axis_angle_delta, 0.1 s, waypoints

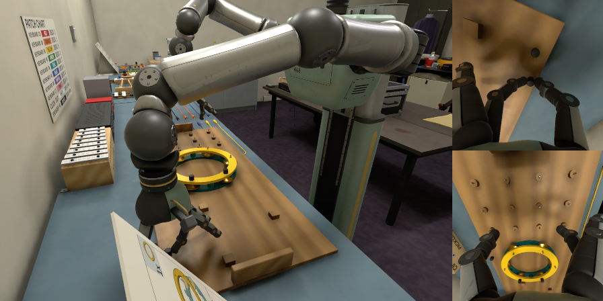R 506 -192 938, 0 0 -100, -100 9 0, 100, tips 0 -60 145, 23 100 131, 0 58 147, -23 103 129. L 703 305 855, -3 0 -100, 99 17 -3, 10, tips 0 20 145, 23 -91 138, 0 -8 146, -23 -95 135. Base. Camera 769 685 1239, -39 -81 -43, -90 44 0

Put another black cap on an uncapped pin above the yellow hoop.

right position: 0.0 0.0 0.0; rotation: -0.01 0.07 -1.00 0.6; gripper: 10.0; thumb: 0.0 0.0 0.0; index: 0.0 0.3 -0.3; middle: 0.0 0.0 0.0; ring: 0.0 0.0 0.0
left position: 0.0 0.0 0.1; gripper: 0.0; thumb: 0.0 -0.4 -0.1; index: 0.0 -0.2 -0.2; middle: 0.0 0.4 -0.2; ring: 0.0 -0.1 0.0
